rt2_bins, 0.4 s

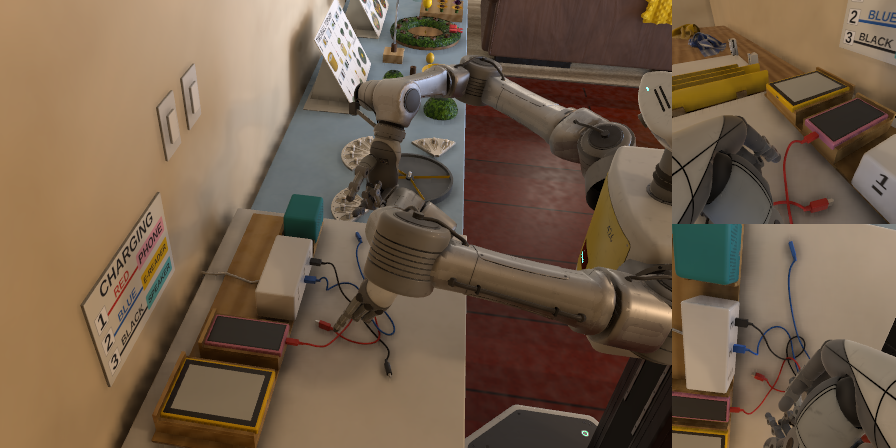R 588 -90 1043, 38 88 -29, -27 -20 -94, 17, tips 15 27 134, 16 74 135, 7 47 80, -11 43 72. L 570 40 885, 49 -21 -84, -25 -96 10, 73, tips 9 10 133, 17 -111 135, 6 -47 81, -11 -44 71. Base. Camera 461 921 1805, 12 -77 -63, -98 -17 2

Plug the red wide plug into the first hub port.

0 128 128 128 128 128 128 214 128 128 128 128 128 128 128 128 128 128 128 128 137 130 136 139 116 122 76 128 128 128 128 128 128 128 128 128 128 128 128 128 128 128
